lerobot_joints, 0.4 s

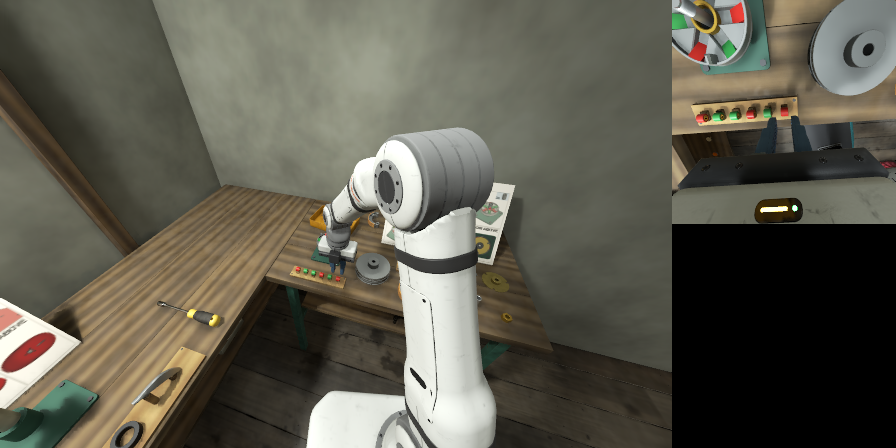R joints -23 22 115 0 43 35, 489 181 75, 0 0 -100, -22 -98 0, 20. Torso joints 380. Base. Camera 9 156 662, 77 5 -63, 7 -100 0
{"j1.pos": -22.9, "j2.pos": 22.4, "j3.pos": 115.1, "j4.pos": 0.0, "j5.pos": 42.6, "j6.pos": 35.4, "grip.pos": 18, "t1.pos": 380.0, "forward.pos": 0.0, "left.pos": 0.0, "turn_left.pos": 0.0}

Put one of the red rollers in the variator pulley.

{"j1.pos": -22.9, "j2.pos": 22.8, "j3.pos": 115.2, "j4.pos": 0.0, "j5.pos": 41.9, "j6.pos": 35.4, "grip.pos": 18, "t1.pos": 380.0, "forward.pos": 0.1, "left.pos": 0.0, "turn_left.pos": 0.0}
